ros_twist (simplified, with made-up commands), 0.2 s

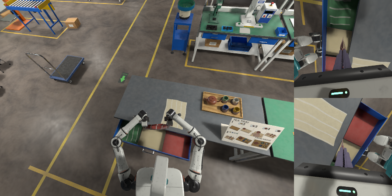R 542 -98 1008, 0 5 -100, -100 -4 0, 3. L 537 116 1007, 0 -5 -100, 100 4 0, 3. Base. Camera 86 -2 2284, 51 8 -85, 2 -100 -8

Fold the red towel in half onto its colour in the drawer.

right_twist: {linear: {x: 0.000, y: 0.000, z: 0.000}, angular: {x: 0.00, y: 0.00, z: 0.00}}
right_gripper: {position: 0.000}
left_twist: {linear: {x: 0.000, y: 0.000, z: 0.000}, angular: {x: 0.00, y: 0.00, z: 0.00}}
left_gripper: {position: 0.002}
cmd_vel: {linear: {x: -0.004, y: 0.000}, angular: {z: -0.44}}
